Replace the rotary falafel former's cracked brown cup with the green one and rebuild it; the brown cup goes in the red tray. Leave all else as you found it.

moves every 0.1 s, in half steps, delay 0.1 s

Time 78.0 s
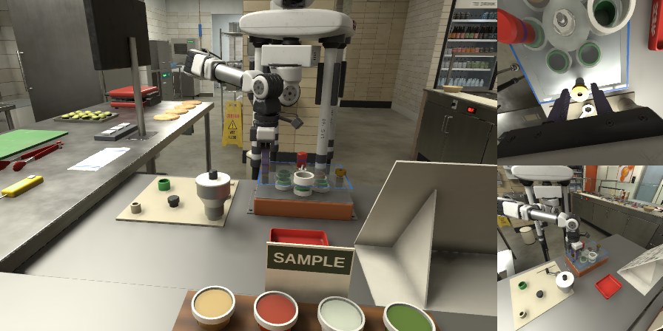C521 R514580453500600500486500401033e459511524

R500500500500500500500
hold
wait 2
R500500500500450500500
R500500500500400500500
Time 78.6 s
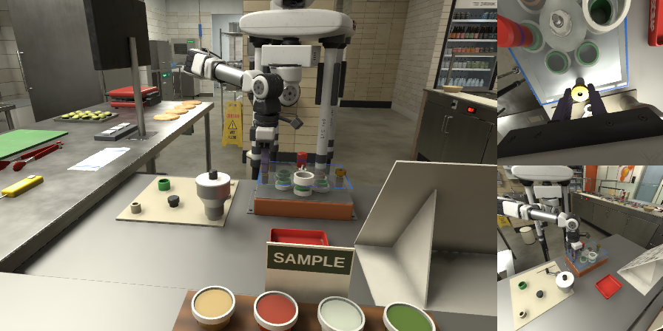C521 R514580453500600500489500401028e459512524

R500498500500380500500
R500498500500378500500e493534495
R500500500500378500500
R500500500500378500500
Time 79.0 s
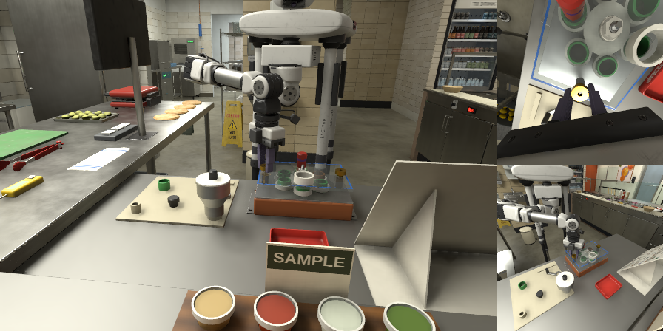C521 R514580453500600500569500428028e457518524

R500498500500378500500
R500498500500378500500
R500498500500378500500
R498498500500378500500
